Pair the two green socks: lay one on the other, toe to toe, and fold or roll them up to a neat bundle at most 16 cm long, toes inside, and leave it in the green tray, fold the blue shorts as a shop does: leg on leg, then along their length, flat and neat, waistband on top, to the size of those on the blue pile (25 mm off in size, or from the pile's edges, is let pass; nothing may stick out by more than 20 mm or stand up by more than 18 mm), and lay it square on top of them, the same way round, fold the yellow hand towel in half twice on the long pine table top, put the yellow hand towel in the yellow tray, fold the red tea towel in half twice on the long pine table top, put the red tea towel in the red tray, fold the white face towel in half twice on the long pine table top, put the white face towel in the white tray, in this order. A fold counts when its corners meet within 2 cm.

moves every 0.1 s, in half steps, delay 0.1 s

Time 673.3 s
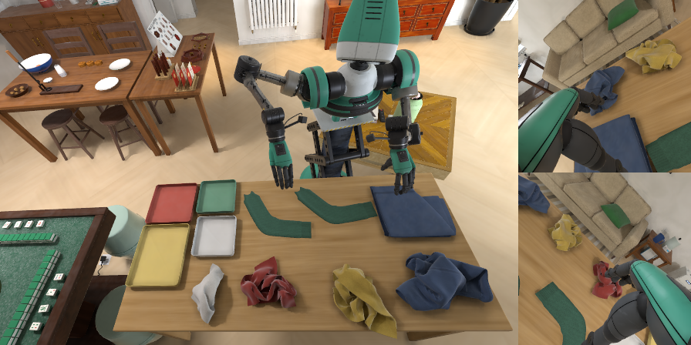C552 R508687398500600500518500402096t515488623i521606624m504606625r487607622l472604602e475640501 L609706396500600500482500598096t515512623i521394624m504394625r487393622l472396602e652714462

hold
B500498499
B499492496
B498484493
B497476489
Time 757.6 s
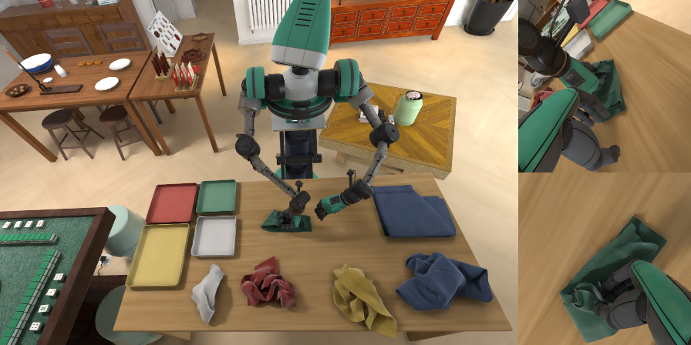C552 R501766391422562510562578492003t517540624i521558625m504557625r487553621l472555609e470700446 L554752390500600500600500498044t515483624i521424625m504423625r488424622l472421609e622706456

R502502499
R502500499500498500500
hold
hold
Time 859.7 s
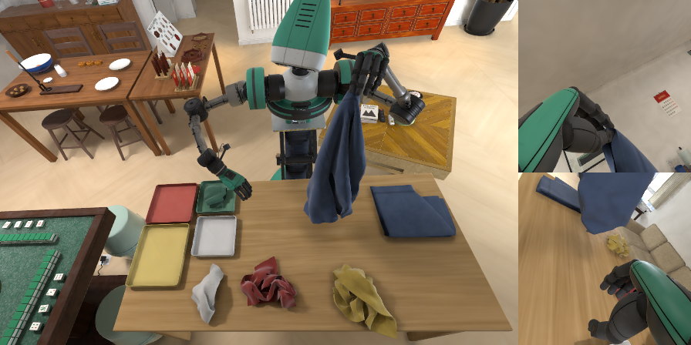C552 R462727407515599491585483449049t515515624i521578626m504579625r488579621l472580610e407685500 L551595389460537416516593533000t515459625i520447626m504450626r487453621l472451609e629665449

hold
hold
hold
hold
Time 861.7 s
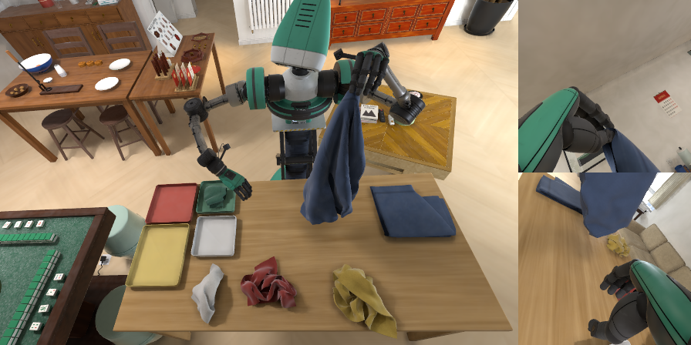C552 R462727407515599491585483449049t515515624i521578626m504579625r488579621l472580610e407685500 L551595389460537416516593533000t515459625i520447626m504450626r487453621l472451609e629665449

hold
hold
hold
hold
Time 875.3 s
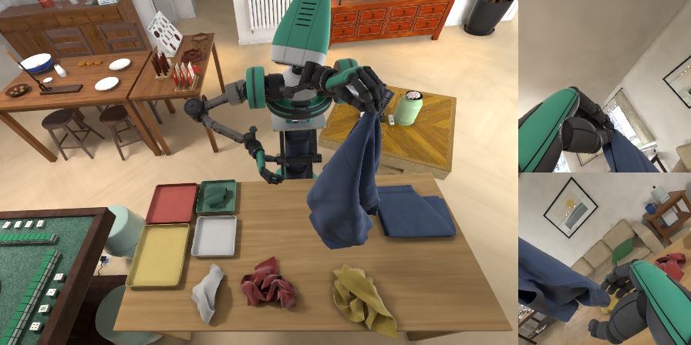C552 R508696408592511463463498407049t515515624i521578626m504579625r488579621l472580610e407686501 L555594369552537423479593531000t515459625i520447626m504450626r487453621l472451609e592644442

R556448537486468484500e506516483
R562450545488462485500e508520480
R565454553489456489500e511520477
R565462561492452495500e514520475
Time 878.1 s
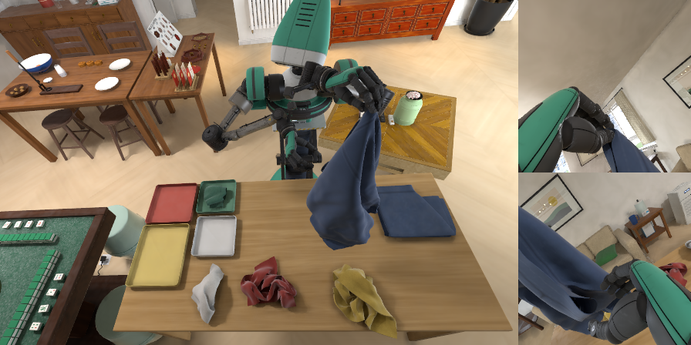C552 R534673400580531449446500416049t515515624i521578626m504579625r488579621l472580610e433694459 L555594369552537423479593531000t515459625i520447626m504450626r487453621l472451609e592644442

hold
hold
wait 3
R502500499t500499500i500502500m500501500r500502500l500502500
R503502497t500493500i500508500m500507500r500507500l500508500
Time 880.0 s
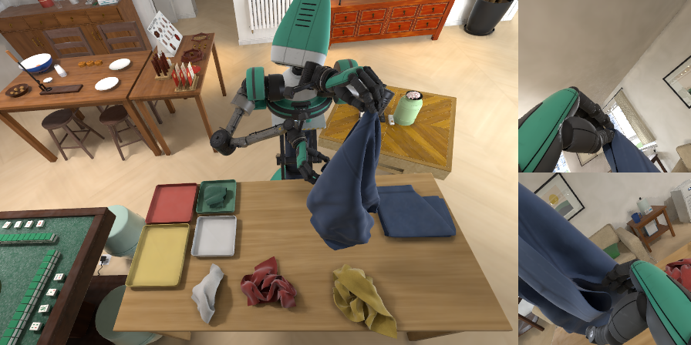C552 R544679391580531449446500416066t515506624i521587626m504588625r488588621l472590609e443698454 L555594369552537423479593531000t515459625i520447626m504450626r487453621l472451609e592644442

R513502495
R507502497
R504500499
hold
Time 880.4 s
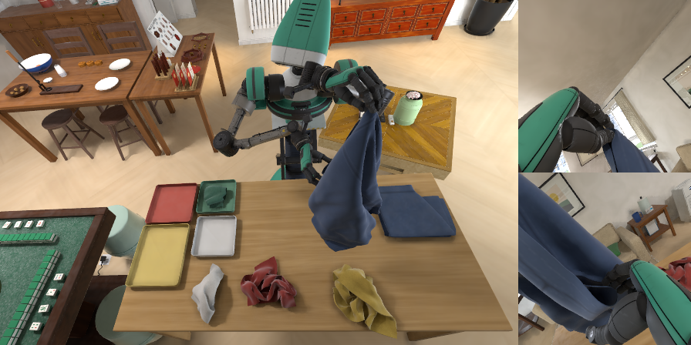C552 R547680390580531449446500416066t515506624i521587626m504588625r488588621l472590609e445698453 L555594369552537423479593531000t515459625i520447626m504450626r487453621l472451609e592644442

hold
hold
hold
hold
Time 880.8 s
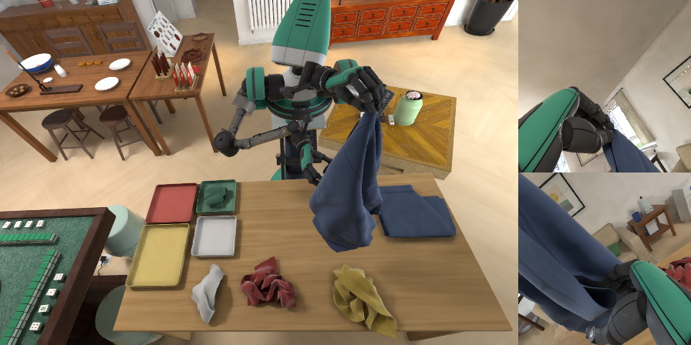C552 R547680389580531449446500416066t515506624i521587626m504588625r488588621l472590609e446698452 L555594369552537423479593531000t515459625i520447626m504450626r487453621l472451609e592644442

R499498503
hold
hold
hold
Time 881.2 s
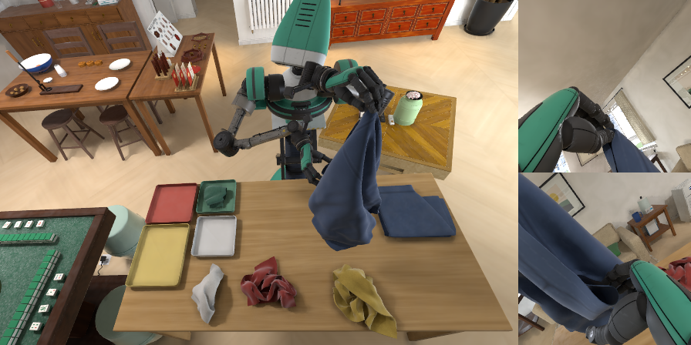C552 R547680390580531449446500416066t515506624i521587626m504588625r488588621l472590609e446698452 L555594369552537423479593531000t515459625i520447626m504450626r487453621l472451609e592644442

hold
hold
hold
hold
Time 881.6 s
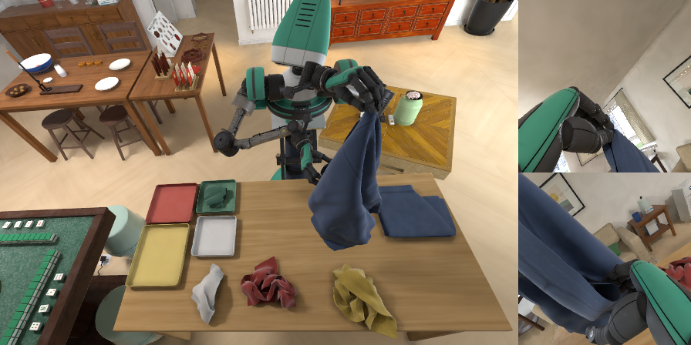C552 R547680390580531449446500416066t515506624i521587626m504588625r488588621l472590609e446698452 L555594369552537423479593531000t515459625i520447626m504450626r487453621l472451609e592644442

hold
hold
hold
hold
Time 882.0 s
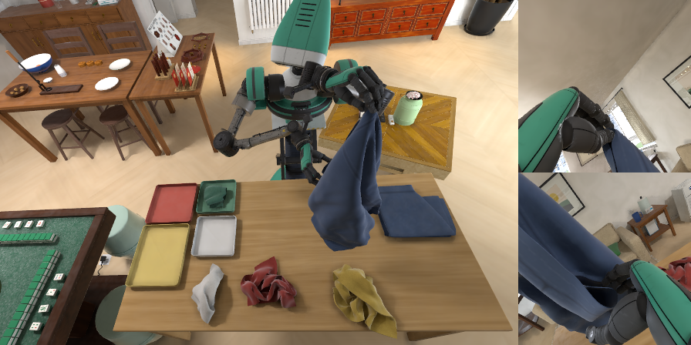C552 R547680390580531449446500416066t515506624i521587626m504588625r488588621l472590609e446698452 L555594369552537423479593531000t515459625i520447626m504450626r487453621l472451609e592644442

hold
hold
hold
Rt500502500m500499500r500498500l500499500
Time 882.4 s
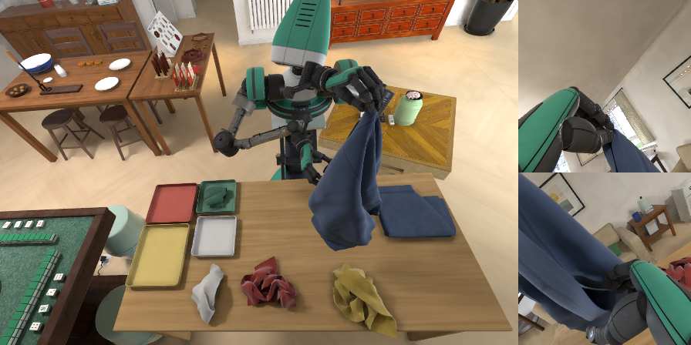C552 R547680390580531449446500416066t515506624i521587626m504588625r488588621l472590609e446698452 L555594369552537423479593531000t515459625i520447626m504450626r487453621l472451609e592644442

Rt500506500i500497500m500495500r500495500l500495500
Rr500495500l500495500
Rt500505500i500496500m500495500r500495500l500495500
Rt500504500i500496500m500495500r500495500l500495500
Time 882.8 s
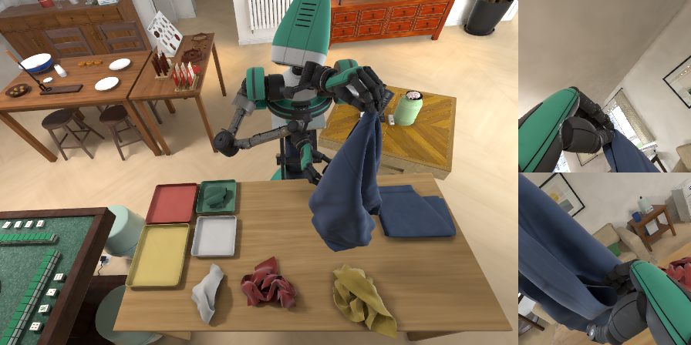C552 R547680390580531449446500416059t515511624i521585626m504584625r488584621l473585609e446698452 L555594369552537423479593531000t515459625i520447626m504450626r487453621l472451609e592644442

Rt500504500i500496500m500495500r500495500l500495500
Rt500504500i500496500m500495500r500495500l500495500
Rt500504500i500495500m500495500r500495500l500495500
Rt500504500i500495500m500495500r500495500l500495500
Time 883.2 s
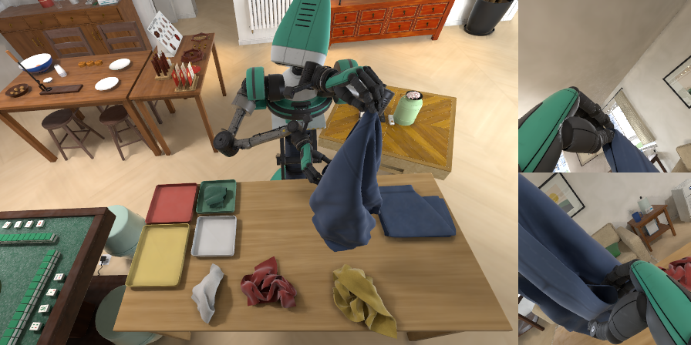C552 R547680390580531449446500416050t515515624i521580626m504578626r488578621l473579609e446698452 L555594369552537423479593531000t515459625i520447626m504450626r487453621l472451609e592644442

Rt500504500i500495500m500495500r500495500l500495500
Rt500504500i501494500m500495500r500495500l500495500
Rt500504500i501494500m500495500r500495500l500495500
Rt500504500i500494500m500494500r500496500l500495500
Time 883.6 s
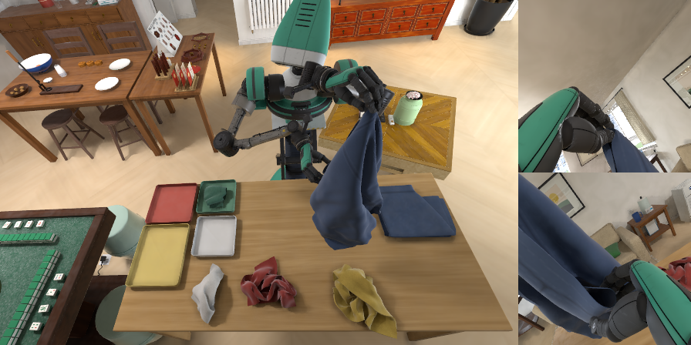C552 R547680390580531449446500416039t515519624i521574626m504572626r488572621l472573609e446698452 L555594369552537423479593531000t515459625i520447626m504450626r487453621l472451609e592644442

Rt500504500i500494500m500494500r500496500l500495500
Rt500504500i500494500m500494500r500496500l500495500
Rt500504500i500493500m500494500r500496500l500495500
Rt500505500i500493500m500494500r500496500l500495500
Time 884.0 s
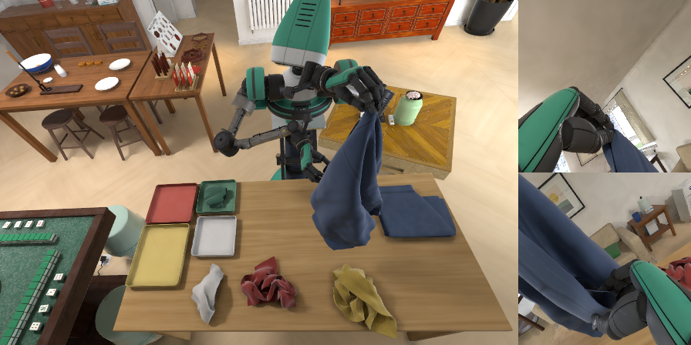C552 R547680390580531449446500416027t515524624i521567626m504565626r488567621l472567609e446698452 L555594369552537423479593531000t515459625i520447626m504450626r487453621l472451609e592644442

Rt500505500i500493500m500494500r500496500l500495500
Rt500505500i500493500m500494500r500496500l500495500
Rt500505500i500493500m500494500r500496500l500495500
Rt500505500i500493500m500494500r500496500l500495500
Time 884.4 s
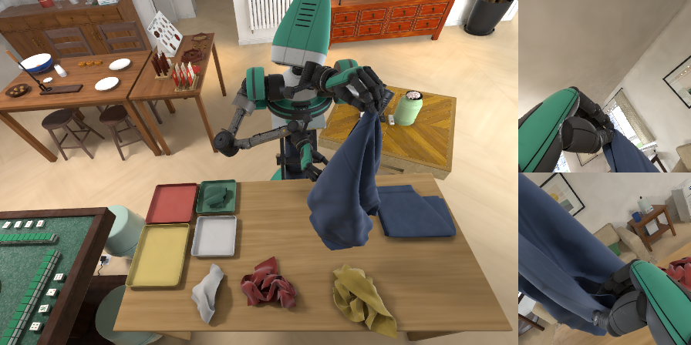C552 R547680390580531449446500416014t515529624i521559626m504558626r488562621l472561609e446698452 L555594369552537423479593531000t515459625i520447626m504450626r487453621l472451609e592644442

Rt500505500i500493499m500494500r500496500l500495500
Rt500505500i500492498m500494499r500495500l500495500
Rt500505500m500494499r500495500l500495500
Rt500506500r500495500l501494500
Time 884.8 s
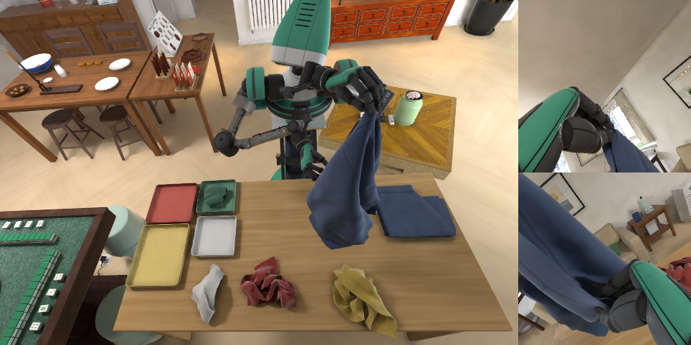C552 R547680390580531449446500416002t515534625i521551626m504551626r488557621l472555609e446698452 L555594369552537423479593531000t515459625i520447626m504450626r487453621l472451609e592644442

Rt500507500r500495500
Rt500506498i499498499r500494500
Rt501520493i498490496m501493497r500494500
Rt503532485i497482492m502490495
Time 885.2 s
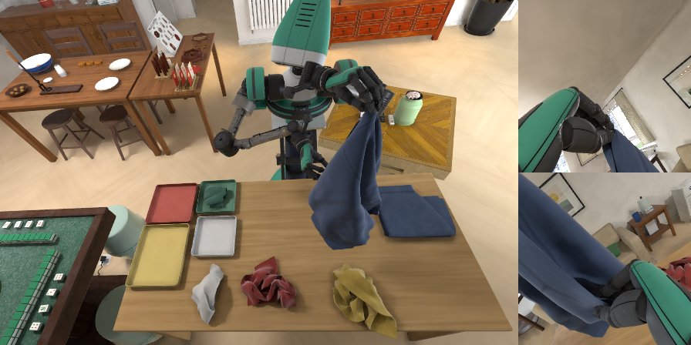C552 R547680390580531449446500416000t515536626i522551626m503549626r488551622l473549609e446698452 L555594369552537423479593531000t515459625i520447626m504450626r487453621l472451609e592644442

Rt505539481i497478490m502488494
Rt505538481
hold
hold
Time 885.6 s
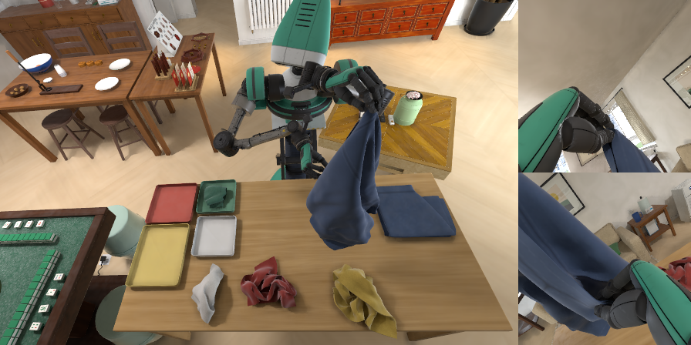C552 R547680390580531449446500416000t515538625i522549625m503548626r488547622l473549609e446698452 L555594369552537423479593531000t515459625i520447626m504450626r487453621l472451609e592644442

hold
hold
hold
hold
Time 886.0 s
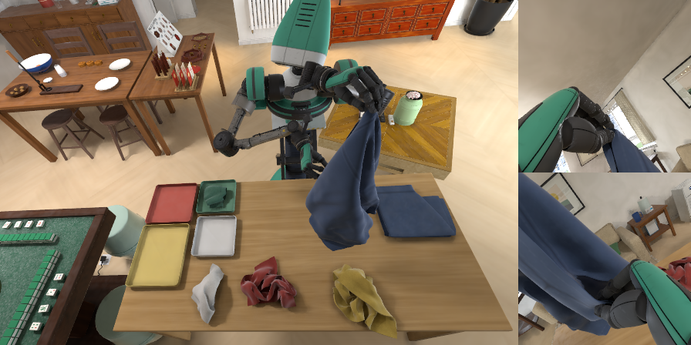C552 R547680390580531449446500416000t515538625i522549625m502548626r488547622l473549609e446698452 L555594369552537423479593531000t515459625i520447626m504450626r487453621l472451609e592644442

hold
hold
hold
hold
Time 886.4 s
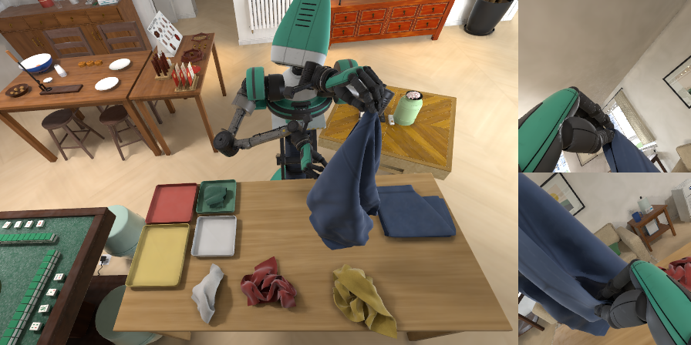C552 R547680390580531449446500416000t515538625i522549625m502548626r488547622l473549609e446698452 L555594369552537423479593531000t515459625i520447626m504450626r487453621l472451609e592644442

hold
hold
hold
hold
hold
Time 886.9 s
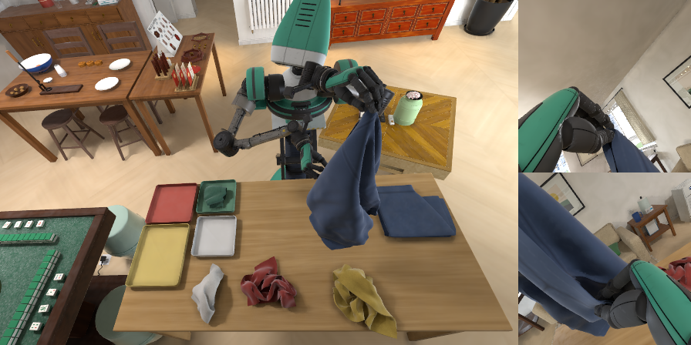C552 R547680390580531449446500416000t515538625i522549625m502548626r488547622l473549609e446698452 L555594369552537423479593531000t515459625i520447626m504450626r487453621l472451609e592644442

hold
hold
hold
hold
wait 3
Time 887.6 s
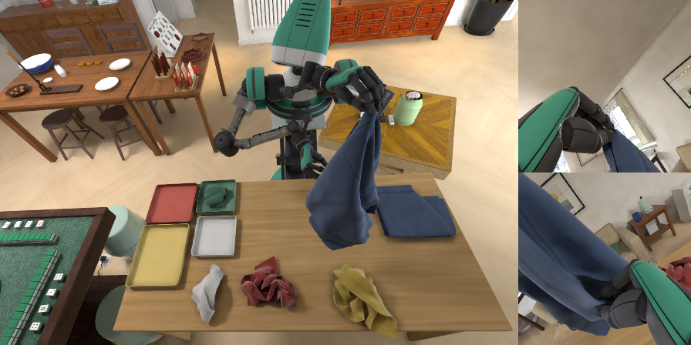C552 R547680390580531449446500416000t515538625i522549625m502548626r488547622l473549609e446698452 L555594369552537423479593531000t515459625i520447626m504450626r487453621l472451609e592644442

hold
hold
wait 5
R498500501 L501498504
R496498500499500503500 L503500503
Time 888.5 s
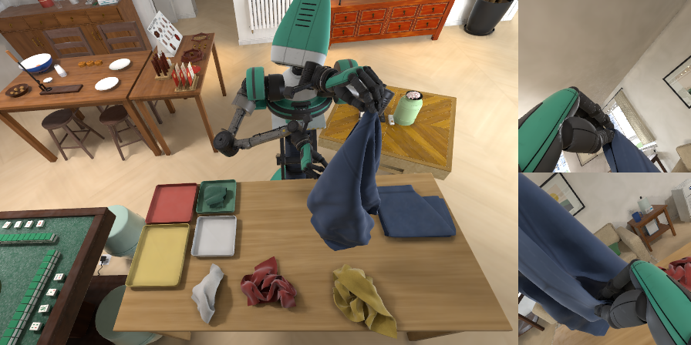C552 R547680390580531449446500416000t515538625i522549625m502548626r488547622l473549609e446698452 L555594369552537423479593531000t515459625i520447626m504450626r487453621l472451609e592644442

R489496500496498506500 L506502504500502500500
R483492500495496508500 L508504505500504500500
R476490498492494512500 L512506508501504502500
R473486497490492512500 L516510509501506502500
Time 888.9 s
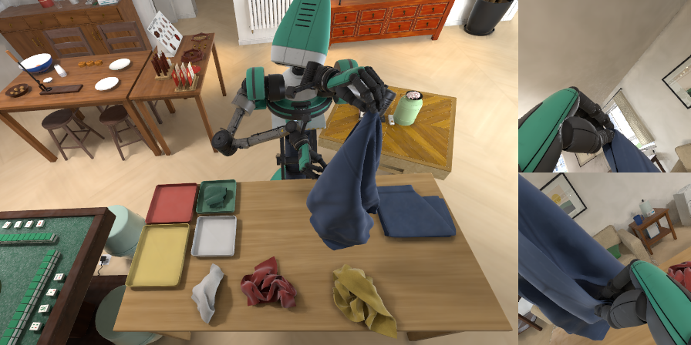C552 R545680389580533449447496415000t515538625i522549625m502548626r488547622l473549609e443697453 L557595369551537422480593531000t515459625i520447626m504450626r487453621l472451609e594645442

R466484496489490515500 L518512508503508501500
R462484495488490519500e455470521 L522514509503510501500
R458482496487490522500e453466524 L524518512503510503500
R457478499485492523500e456468525 L525520514503510503500
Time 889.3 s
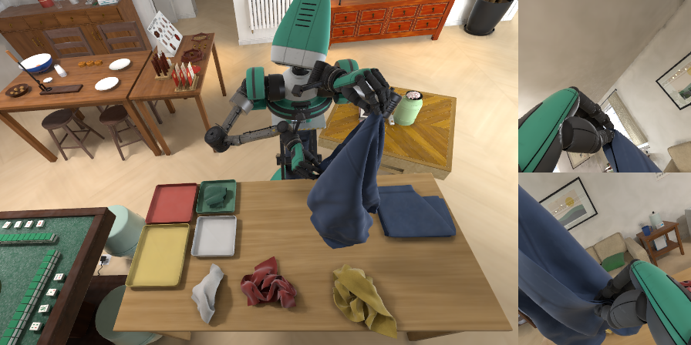C552 R538677388579538452454483413000t515538625i522549625m502548626r488547622l473549609e435693457 L560598371546539420481592534000t515459625i520447626m504450626r487453621l472451609e601649442

R457476499485492523500e459470526 L523520517503512501500
R458474496485492523500e461468527 L523520515504512500500
R459474498485494523500e466470528 L523522515505512502500
R460474502485494523500e467470527 L521522516503512503500
